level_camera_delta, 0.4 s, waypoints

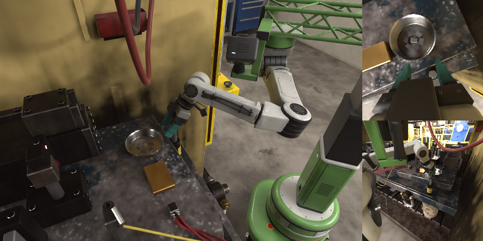R -64 643 698, -53 84 -12, -22 0 98, 64. Camera 859, -1 65 76, 100 1 0

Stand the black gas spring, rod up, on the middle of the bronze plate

R549512536503478489500
